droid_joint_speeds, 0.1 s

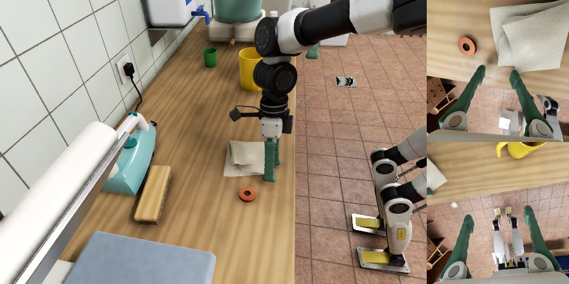R joints 153 -3 -115 94 -61 33 -172, 512 16 220, 0 0 -100, 0 -100 0, 124. L joints 130 31 -126 86 -70 9 -42, 595 368 29, -6 18 -98, -11 -98 -17, 62. Torso joints 439. Camera 600 881 567, 21 -72 -66, -97 -22 -7

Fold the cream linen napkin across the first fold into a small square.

[0.00, 0.01, 0.00, 0.02, 0.00, -0.01, 0.00, 0.00, 0.01, 0.03, 0.01, 0.02, 0.03, 0.00, -0.06, 0.52, 0.000]
